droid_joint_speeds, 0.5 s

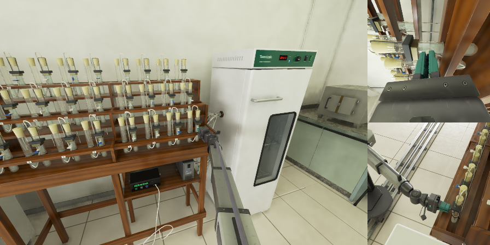R joints 23 178 178 90 -23 -13, 931 -292 1227, 100 0 0, 0 -22 -97, 6. Torso joints 757. Base. Head -19 22. Camera 42 140 1676, 88 -30 -37, -32 -95 0

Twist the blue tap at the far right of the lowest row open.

[0.00, 0.000, 0.000, 0.01, 0.00, -0.48, 0.94, -0.001, 0.000, 0.000, 0.000, 0.00, 0.00]
